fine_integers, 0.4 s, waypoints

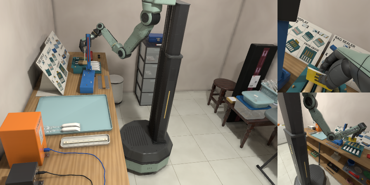R 566 -354 187, 13 22 -97, 99 6 15, 1, tips 19 44 148, 30 65 150, 8 64 149, -14 51 67. Base. Camera 475 1508 836, -21 -84 -50, -98 18 9
56582,-35359,18718,-20804,-22442,-3969,144,1907,4398,14799,3014,6501,14991,783,6403,14944,-1369,5123,6741,0,0,0

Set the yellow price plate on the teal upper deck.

66010,-39129,17628,-20761,-21605,-3348,0,1888,5451,14460,2939,5984,14760,736,5798,14657,-1367,5127,6735,5,7,1
